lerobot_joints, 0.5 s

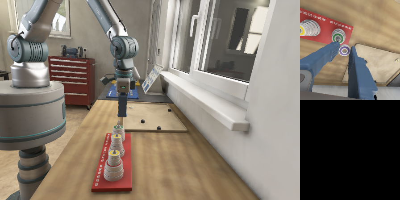R joints 55 35 106 11 44 -40, 358 -404 925, 7 13 -99, 38 91 15, 30. Torso joints 200. Base. Camera 115 -991 1156, 51 81 -27, 86 -51 9
{"j1.pos": 54.6, "j2.pos": 34.9, "j3.pos": 105.7, "j4.pos": 11.2, "j5.pos": 43.7, "j6.pos": -40.2, "grip.pos": 33, "t1.pos": 200.1, "forward.pos": 0.0, "left.pos": 0.0, "turn_left.pos": 0.0}

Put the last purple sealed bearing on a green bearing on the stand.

{"j1.pos": 57.2, "j2.pos": 36.0, "j3.pos": 105.5, "j4.pos": 10.1, "j5.pos": 43.3, "j6.pos": -41.7, "grip.pos": 0, "t1.pos": 200.1, "forward.pos": 0.0, "left.pos": -0.2, "turn_left.pos": 0.0}
